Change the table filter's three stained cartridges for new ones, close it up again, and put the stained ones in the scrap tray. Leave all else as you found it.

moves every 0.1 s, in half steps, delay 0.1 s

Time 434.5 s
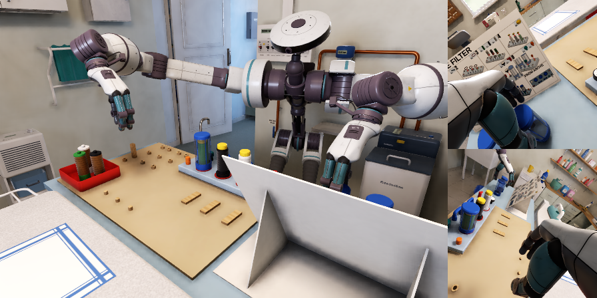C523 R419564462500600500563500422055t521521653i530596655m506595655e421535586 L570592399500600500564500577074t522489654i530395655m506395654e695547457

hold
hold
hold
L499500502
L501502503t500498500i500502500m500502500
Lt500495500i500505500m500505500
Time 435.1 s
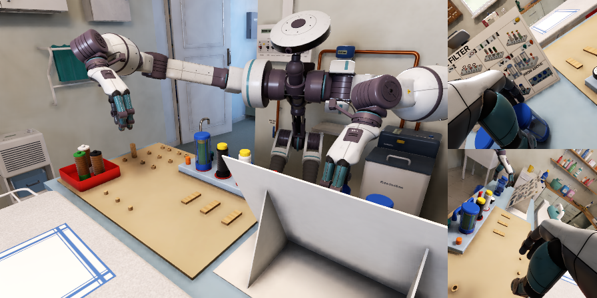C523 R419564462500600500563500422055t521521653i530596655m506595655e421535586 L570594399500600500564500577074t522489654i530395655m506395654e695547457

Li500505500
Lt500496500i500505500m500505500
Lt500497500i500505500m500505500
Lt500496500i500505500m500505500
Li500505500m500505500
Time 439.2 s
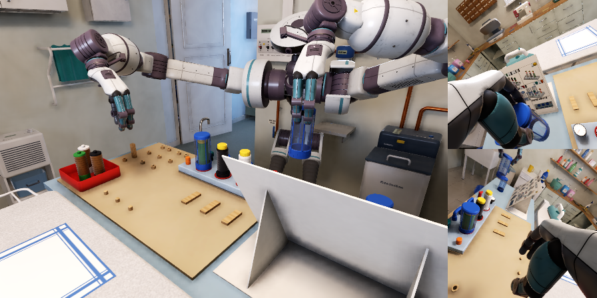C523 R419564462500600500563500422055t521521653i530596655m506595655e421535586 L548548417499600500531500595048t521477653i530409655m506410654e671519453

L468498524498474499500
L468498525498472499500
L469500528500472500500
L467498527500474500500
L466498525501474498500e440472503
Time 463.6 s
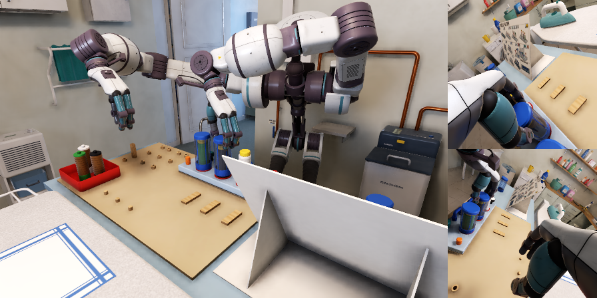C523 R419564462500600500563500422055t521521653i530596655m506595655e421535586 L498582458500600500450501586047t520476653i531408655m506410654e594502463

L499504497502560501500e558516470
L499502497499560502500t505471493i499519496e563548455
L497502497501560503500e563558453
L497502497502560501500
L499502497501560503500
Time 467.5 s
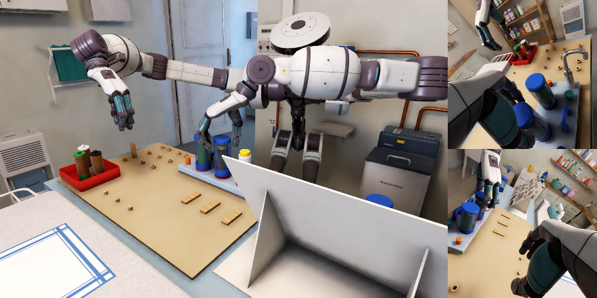C523 R419564462500600500563500422055t521521653i530596655m506595655e421536586 L498582457500600500599500511064t522484653i530400655m505400655e637533443

L499500502500424500500e468508498
L499500502498418499500e451506499
L498504499498414499500e438476508
L497498501498412499500e425454518
L499500502499410497500e415454523
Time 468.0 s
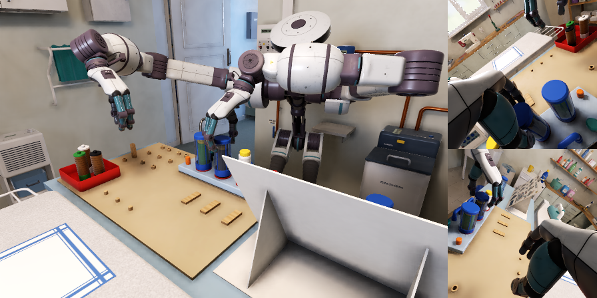C523 R419564462500600500563500422055t521521653i530596655m506595655e421535586 L498582457499600501568500574064t522484653i530400655m505400655e628529444

L497498501497410497500e407448530
L497500501497412497500e405452534
L499500502497412497500e406468532
L499500502500410496500e409458542
L499500502500410496500e413454548
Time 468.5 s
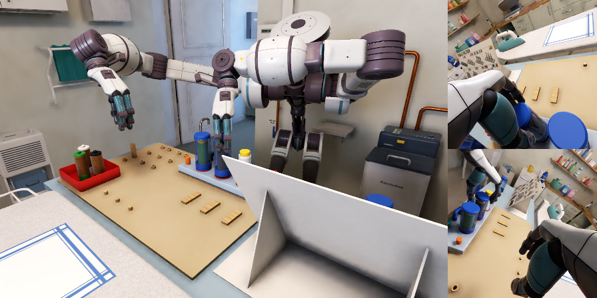C523 R419564462500600500563500422055t521521653i530596655m506595655e421535586 L498582457498600501490499599064t522484653i530400655m505400655e606518451

L499500502500410496500e418456550
L497498501499410497500e426466547
L500498500499412497500e435498531
L500500500502422496500e449508524
L498500499502444496500e465496522
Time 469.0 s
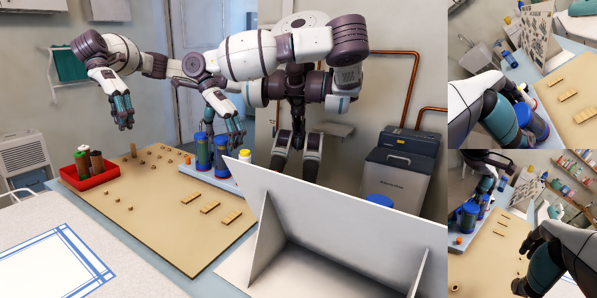C523 R419564462500600500563500422055t521521653i530596655m506595655e421535586 L498582458499600499419499558064t522484653i530400655m505400655e586510462

L499498502501468498500e479490515
hold
hold
L500500500501500498500
Lt500496500i500503500m500503500
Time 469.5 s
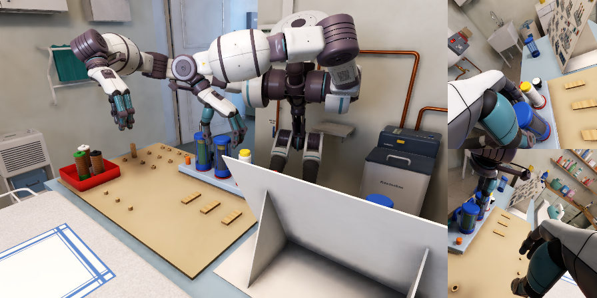C523 R419564462500600500563500422055t521521653i530596655m506595655e421535586 L498582458500600500406500533064t522484653i530400655m505400655e582509465

L498500499500500500500t500494500i500505500m500505500
L500500500i500505500m500505500
Lt500495500i500506500m500505500
Lt500496500i500501500m500505500
Lt500496500m500505500
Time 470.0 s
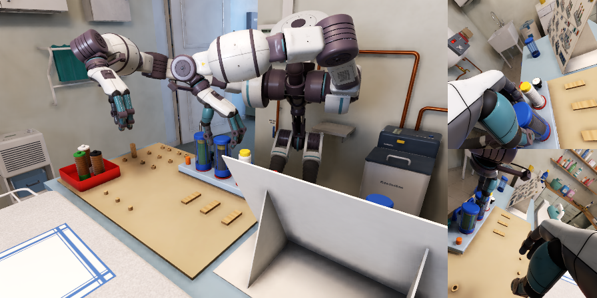C523 R419564462500600500563500422055t521521653i530596655m506595655e421535586 L498582457500600500406500533053t522479653i530405655m506406655e581509465

Lt500500499i500502500m501500500
Lt500491498i500509498m500503499
Lt501480496i500516497m500507498
Lt502472494i500520496m500510497
L500500500500502500500
L498500499500510500500t502472494i499520496m501510498
L498502499500520500500e507488503
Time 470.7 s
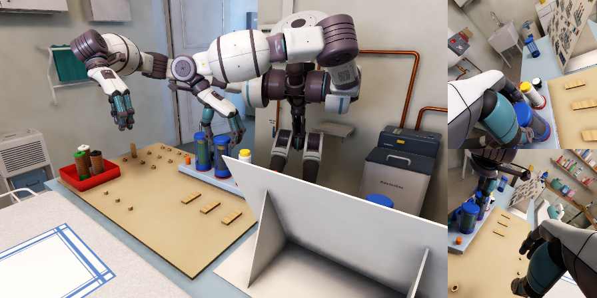C523 R419564462500600500563500422055t521521653i530596655m506595655e421535586 L498582457500600500406500533047t522475653i530407655m505409654e581509465

L498502499500528500500e510470513
L498502499500536500500e515464515
L501502498500544500500e524472504
L501504498500552500500e533482494
L500504500499556502500e541498480
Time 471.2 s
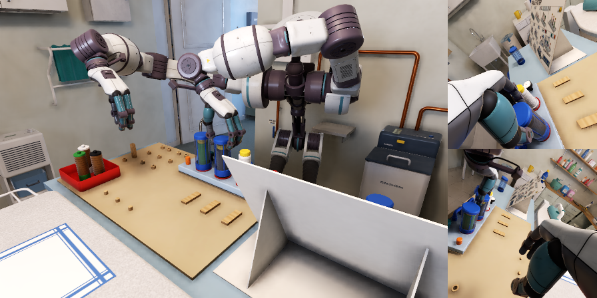C523 R419564462500600500563500422055t521521653i530596655m506595655e421535586 L498582457500600500419500559047t521475653i530407655m506409655e585503467

L500504500499558502500e546506474
L501504498500560500500e551500478
L501502498500562500500e554498479
L501502498500560500500
L501502498501560503500e562524466
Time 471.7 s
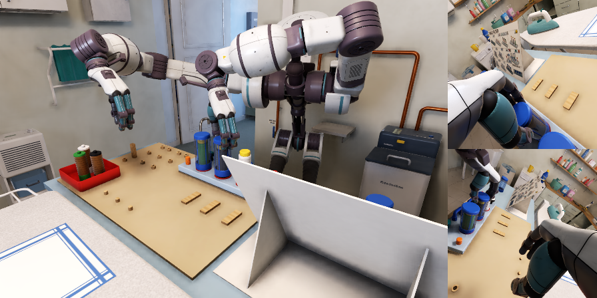C523 R419564462500600500563500422055t521521653i530596655m506595655e421535586 L498582458501600500463501593047t521476653i530408655m506409655e597502462

L501502498501560503500e566556452
L502502496501560503500e564554456
L500502496502560501500
L501502498500560500500
L502502496499560502500t504471493
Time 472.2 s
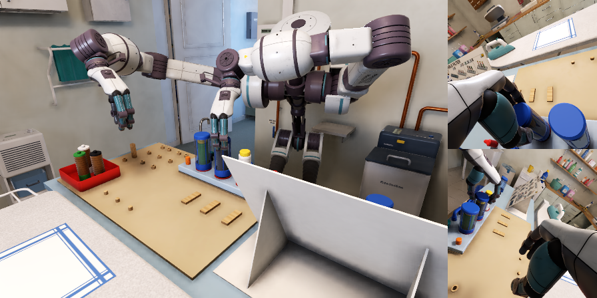C523 R419564462500600500563499422055t521521653i530596655m506595655e421535586 L498582458501600500520500598047t521476653i530409655m506410655e613511452

L500502496501560503500e565528480
L499502497503560503500e562530483
L499502497501560503500e555536482
L499502497502560501500e548540483
L499502497502560501500e543540486
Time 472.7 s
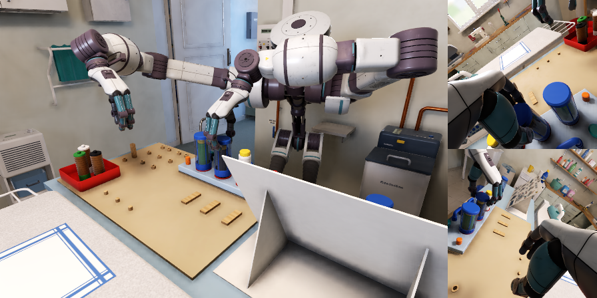C523 R419564462500600500563500422055t521521653i530596655m506595655e421535586 L498582458500600499570500571047t523477653i530409655m506410655e629519447

L499502497502560501500e539542486
L501502498504558502500e530544486
L501502498504554502500e521544487
L501502498502550501500e511540489
L498502499502542501500e504538491
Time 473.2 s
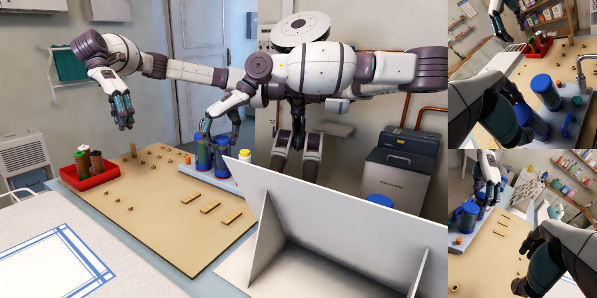C523 R419564462500600500563500422055t521521653i530596655m506595655e421535586 L498582458500600499597500524047t523476653i530408655m506410655e637529443

L498502499502532501500e499532493
L498504499502524501500e498524495
L498504499502516501500t501471493
hold
hold
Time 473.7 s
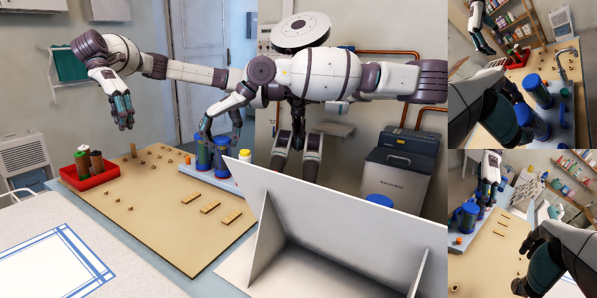C523 R419564462500600500563500422055t521521653i530596655m506595655e421536586 L498582457499600499600501495047t523476653i530408655m506410655e637536442

hold
Lt500484497i500510498m500504498
Lt500499500i500501500m500501500
Lt500501500i500499500m500499500
hold
Lt500499500i500499500m500499500
Lt500500499i500499500m500498500
L500502500t500503500i500495500m500495500
Lt499507500i500492500m500491500
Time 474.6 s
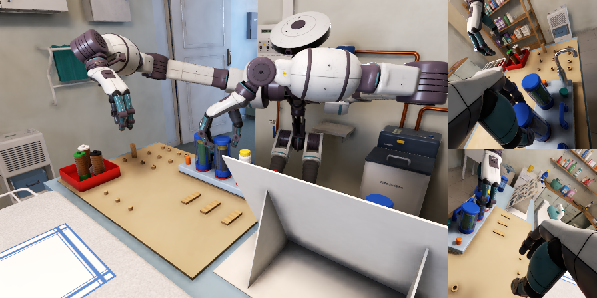C523 R419564462500600500563500422055t521521653i530596655m506595655e421536586 L498582457499600500600501495052t523480653i530406655m505408655e637537442

Li500494500m500493500
Lt499502500i500498500
hold
Lt499499500
L500500500500494500500t499499500
L498500499500482500500
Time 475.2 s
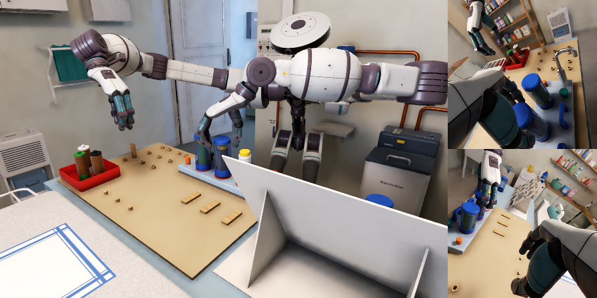C523 R419564462500600500563500422055t521521653i530596655m506595655e421536586 L498582457499600500600501495064t522485653i530400655m505400655e637537442

L498498499501466498500
L500498500500448500500
L501500503500436500500e492462510
L501500503498428499500e472502499
L499502502498420499500e453510498
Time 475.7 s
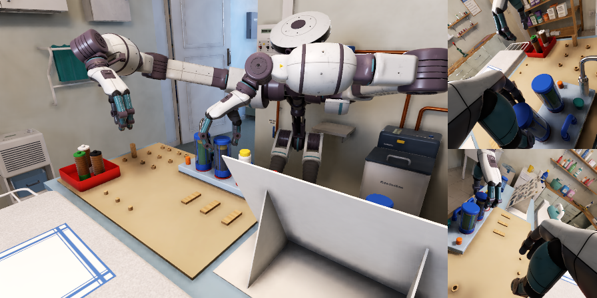C523 R419564462500600500563500422055t521521653i530596655m506595655e421535586 L498582457500600501592500539064t521484653i530400655m505400655e637529443

L498504499498414499500e441484506
L497500501498412499500e428458515
L498498504498410499500e417454521
L499498502497410497500e408448528
L498502499497410497500e404450533
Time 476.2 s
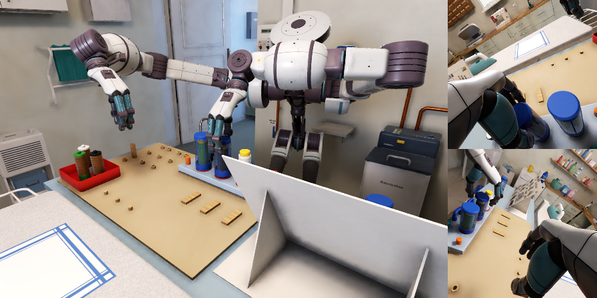C523 R419564462500600500563500422055t521521653i530596655m506595655e421535586 L498583458498600501534499594064t521484653i530400655m505400655e621525445

L498500499497410497500e405464534
L499502502500412496500e408464539
L499500502500412496500e413458546
L499496502499410497500e418454550
L499498502499410497500e424458551
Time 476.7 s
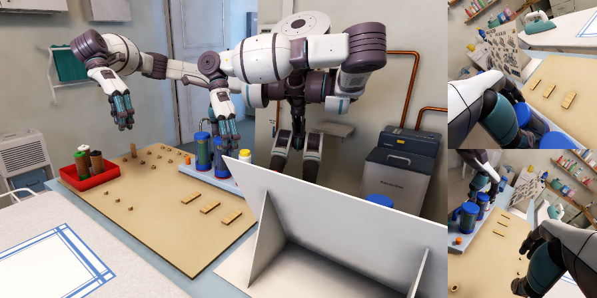C523 R419565462500600500563500422055t521521653i530596655m506595655e421535586 L498583457498600500453499588064t521484653i530400655m505400655e598514455

L498494499499410497500e433490535
L500498500502418496500e445508522
L501502498502440496500e464500519
L500500500501464498500e479492515
L501500503501484498500e491498507
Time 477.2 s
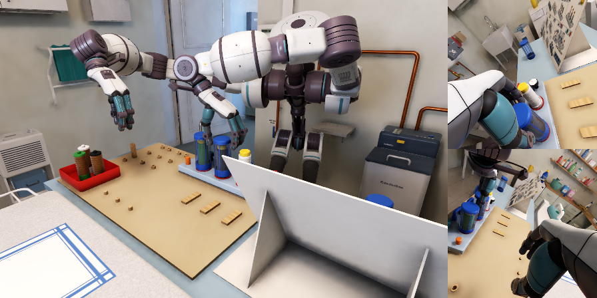C523 R419565462500600500563500422055t521521653i530596655m506595655e421535586 L498582457500600499407500536064t521484653i530400655m505400655e583510463

Le497498503
hold
Lt500498500i500503500m500503500
Lt500495500i500505500m500505500
Li500505500m500505500
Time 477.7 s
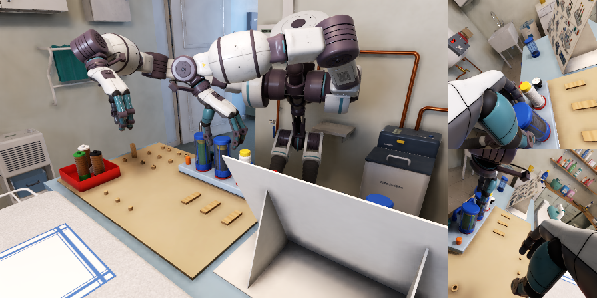C523 R419564462500600500563500422055t521521653i530596655m506595655e421535586 L498582457500600500406500533061t521483653i530402655m505401655e582510464

Lt500496500i500505500m500505500
Lt500496500i500506500m500505500
Lt500496500i500506500m500505500
L500500500500502500500t500501500i500500499m500505500
L500500500500508500500t500499500i500503500m500501500
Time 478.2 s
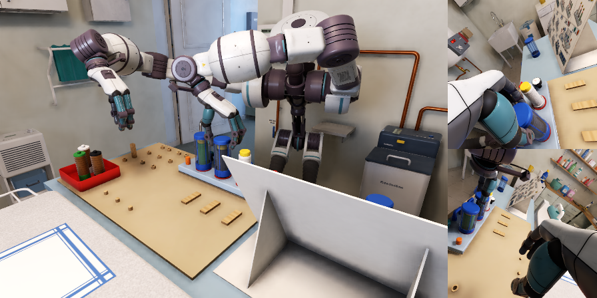C523 R419564462500600500563500422055t521521653i530596655m506595655e421535586 L498582457500600500406500533050t522479654i530407655m505409655e582510464

L500500500500516500500t501487498i500509498m500503499e507490503
L498502499500526500500t501476495i499516497m501506498e511472511
L498502499500534500500t502471493i499520495m501509497e513462514
L500500500500542500500e521470507
L500500500500550500500t502472493i500520495m501510497e532482496
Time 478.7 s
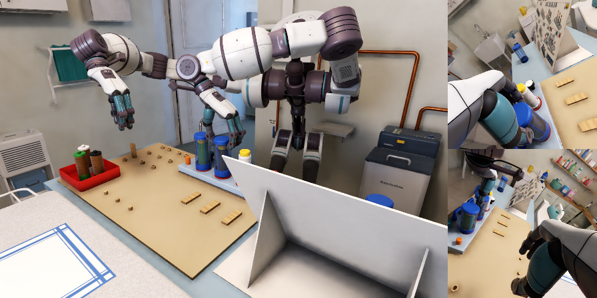C523 R419564462500600500563500422055t521521653i530596655m506595655e421535586 L498582457500600500416501554047t521476653i530409654m506410654e583505466

L500500500499556502500i500520496e539494484
L500502500501560503500e547504476
L500502500502560501500
L498500499500560500500
L499500497499560502500
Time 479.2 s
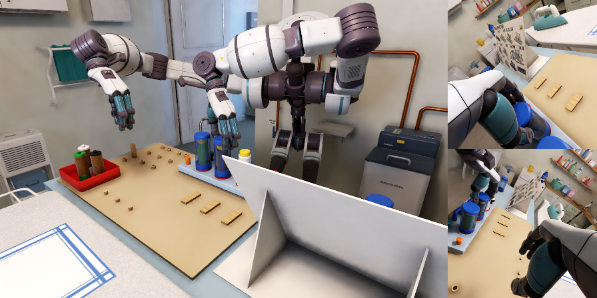C523 R419564462500600500563500422055t521521653i530596655m506595655e421536586 L498582457501600500456500590047t521477653i531409655m506410654e594503462

L501500498501560503500e561516469
L500500500502560501500e563546455
L498500499502560501500e563554455
L500500500501560503500t504471494e564538466
L500500500501560503500e567526476
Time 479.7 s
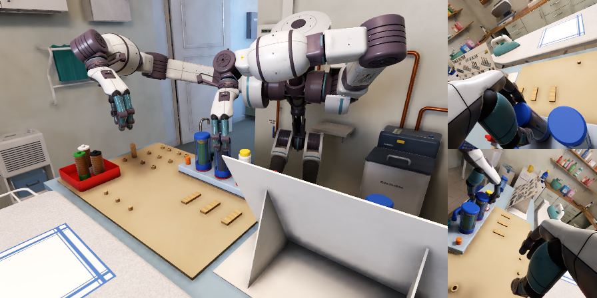C523 R419564462500600500563500422055t521521653i530596655m506595655e421535586 L498583457501600500512500599047t521477653i531410655m506410654e609510454

L501500498502560501500e566526478
L501500498502558501500e563528479
L501500498501558503500e562530481
L500500500501560503500e558536481
L500500500502560501500e550538484
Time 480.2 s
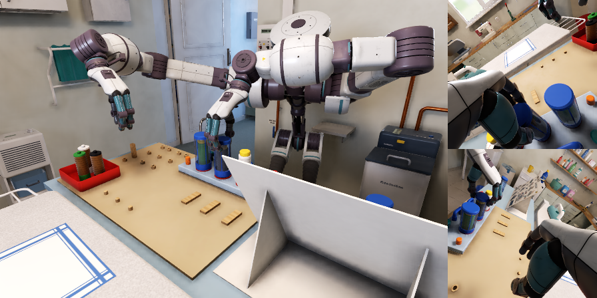C523 R419564462500600500563500422055t521521653i530596655m506595655e421535586 L498582458500600499564501577047t522477653i531409655m506411654e625517448

L500502500504560502500e545538486
L500500500504560502500
L500500500502558501500
L500500500502556501500
L500500500502550501500e513538490
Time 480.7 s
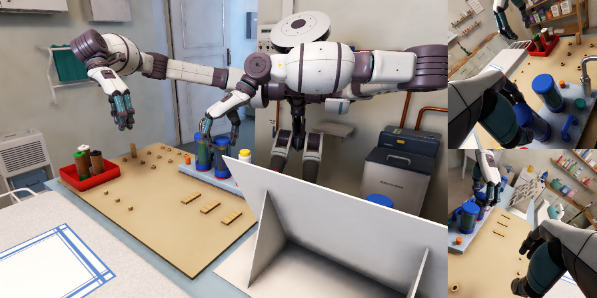C523 R419564462500600500563500422055t521521653i530596655m506595655e421535586 L498583458500600499595500530047t522477653i531409655m506411654e636527444

L499500502502542501500e503530493
L497500501503534499500e494528493
L498500499503526499500e493522495
L498500499502518501500
hold
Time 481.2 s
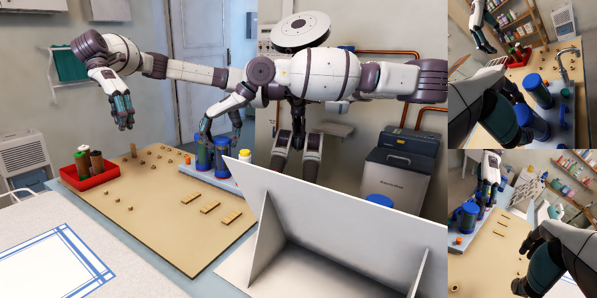C523 R419565462500600500563500422055t521521653i530596655m506595655e421535586 L498583458500600500600500497047t522477653i531410655m506411654e637536442

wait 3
L497500501500500500500t501480497i499513498m500505499
Lt500495500i500503500m500501500
Lt500501500i500499500m500499500
hold
Li500499500m500499500
L500502500t500499500i500499500m500499500
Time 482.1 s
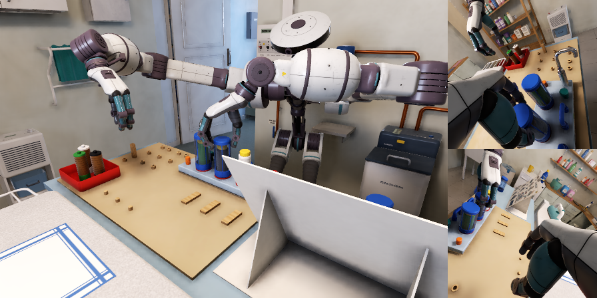C523 R419564462500600500563500422055t521521653i530596655m506595655e421535586 L498582458499600500600501495051t523480654i531408655m506410654e637537442

Lt500502500i500496500m500496500
Lt500505500i500493500m500492500
Lt499506499i499493500m500492500
Lt499503500
Lt499500500
Lm500499500
L500500500500496500500
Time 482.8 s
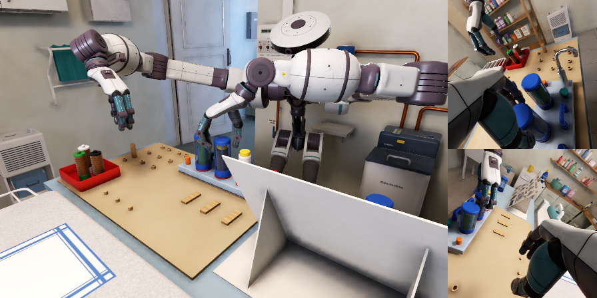C523 R419564462500600500563500422055t521521653i530596655m506595655e421535586 L498583458499600500600501495065t522485653i530400655m506401654e637537442

L500500500500484500500t500499500
L500498500501470498500
L502498501500452500500
L501498503500438500500
L499498502498428499500e475488503
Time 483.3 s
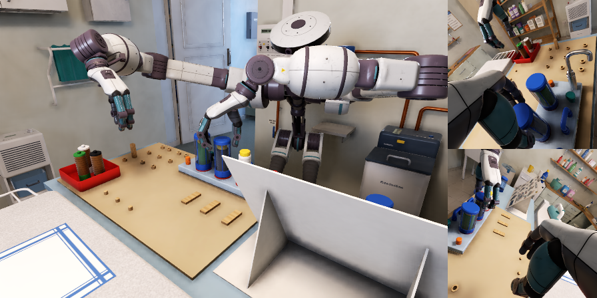C523 R419564462500600500563500422055t521521653i530596655m506595655e421535586 L498583457500600501598500517064t522484653i530400655m506400654e637532443

L498500499498422499500e458516496
L499502497498416499500e445494503
L500500500498412499500e431462514
L499498502496410498500e420454520
L497498501497410497500e408452527
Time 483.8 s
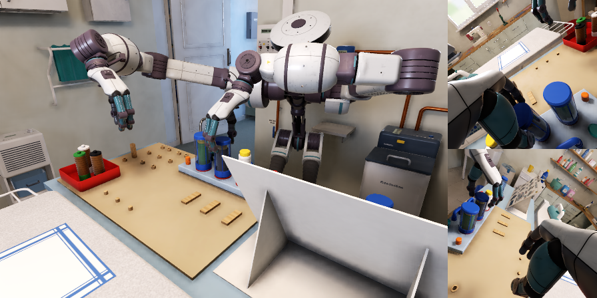C523 R419565462500600500563500422055t521521653i530596655m506595655e421535586 L498583457499600502560499580064t522484653i530400655m506400654e626528444

L497500501499410497500e405448534
L498500499499410497500e405460534
L500502500497412497500e409468535
L500500500497412497500e412458543
L499502502500410496500e416456549
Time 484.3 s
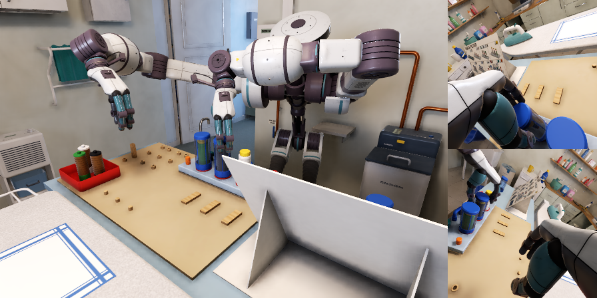C523 R419564462500600500563500422055t521521653i530596655m506595655e421535586 L498582457498600501480499598064t522484653i530400655m506400654e603517452

L499498502500410496500e421452553
L499498502500410496500
L499496502501414498500e444506524
L500504500501436498500e462504519
L499502497501460498500e473496517
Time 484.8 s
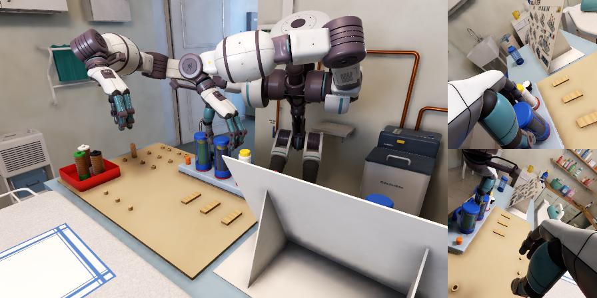C523 R419564462500600500563500422055t521521653i530596655m506595655e421535586 L498582458499600499413499550064t522484653i530400655m506400654e585511462

L500500500501480498500e487496510
hold
hold
Lt500498500i500502500m500502500
Lt500495500i500505500m500505500
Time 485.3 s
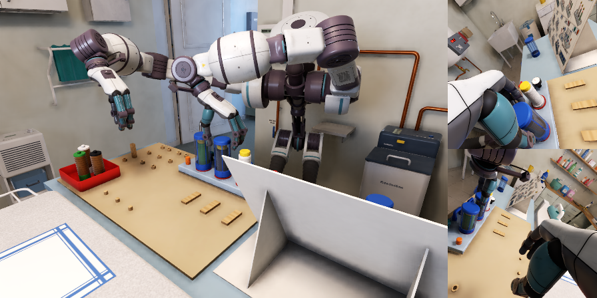C523 R419564462500600500563500422055t521521653i530596655m506595655e421535586 L498583457500600499406500533064t522484653i530400655m506400654e581510464

hold
Lt500496500i500506500m500505500
Lt500496500i500506500m500505500
Lt500496500i500502500m500505500
Lt500496500m500505500
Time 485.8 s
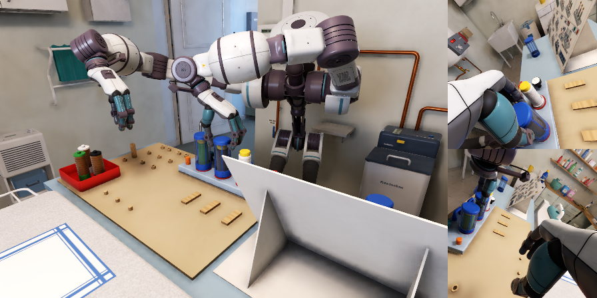C523 R419564462500600500563500422055t521521653i530596655m506595655e421535586 L498583457500600500406500533051t522478654i530406655m506408654e581510464

Lt500495499i500506499m500501500
Lt501484497i499513497m500504498
Lt502474494i499520496m500508497
Lt502473493i499520495m500509497
L499500502500506500500t502472493i500521495m501510497
L499500502500516500500m501510498
L500500500500524500500e510476508
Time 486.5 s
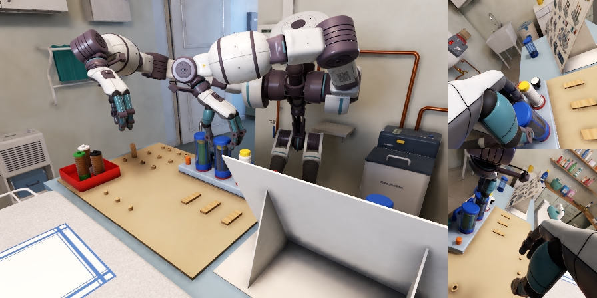C523 R419564462500600500563500422055t521521653i530596655m506595655e421535586 L498583457500600500407500536047t522476653i530408655m506409654e582510464

L500500500500532500500e513460516
L498500499500542500500e520466509
L498500499500550500500e529478497
L500500500501554503500e538488488
L500498500501558503500e546502478
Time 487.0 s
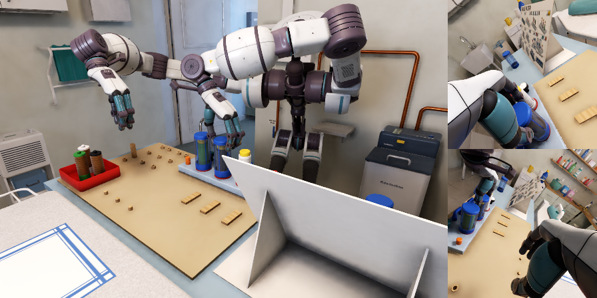C523 R419564462500600500563499422055t521521653i530596655m506595655e421535586 L498583457501600500427500568047t521476653i531408655m506409654e586503466

L501498498499560502500
L501498498499560502500
L501498498499560502500
L502498501500560500500
L502498501502560501500e561538458
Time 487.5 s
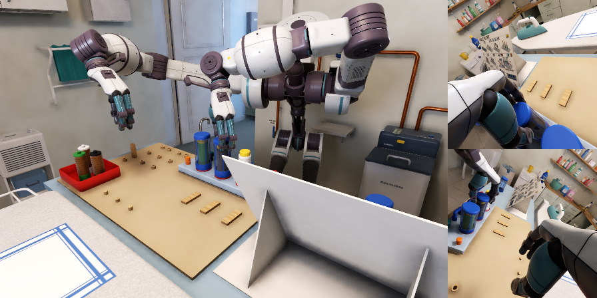C523 R419564462500600500563500422055t521521653i530596655m506595655e421536586 L498583458500600499476501597047t522476653i531409654m506410654e599503460

L501498498501558503500e566558452
L501500498501558503500e566544463
L501500498501560503500e566528473
L501500498502560501500e566524478
L503498499502560501500e565528480
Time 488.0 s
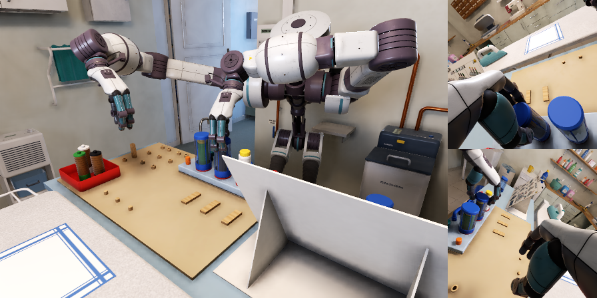C523 R419564462500600500563499422055t521521653i530596655m506595655e421535586 L498583458500600499532500595047t522477653i531409654m506410654e615513451

L501498498502560501500e562532481
L501498498501560503500e560534482
L501498498503560503500e555536484
L501498498504560502500e547538485
L501498498502558501500e540540487
